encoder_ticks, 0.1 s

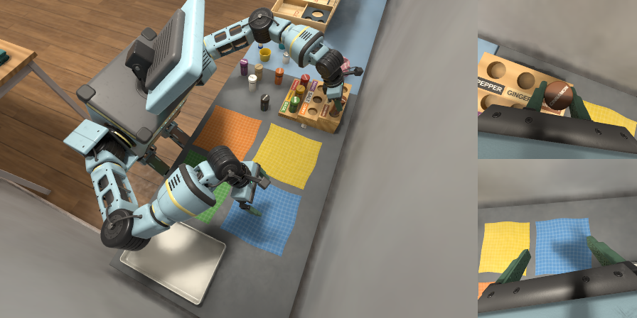R joints 136 32 -80 94 80 -86 47, 618 -122 223, 48 13 -87, 26 -97 0, 110. L joints -32 137 60 67 95 -63 36, 717 406 152, 46 11 -88, 22 -97 0, 41. Torso joints 326. Base. Camera 692 -337 927, -25 37 -89, 87 49 -4
3593,2411,1138,3117,2963,1071,2587,110,1687,3612,2733,2812,3134,1327,2462,41,326,0,0,2048

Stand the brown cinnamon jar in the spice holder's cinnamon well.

3593,2411,1138,3117,2963,1071,2587,110,1683,3613,2732,2810,3133,1331,2461,31,326,0,0,2048
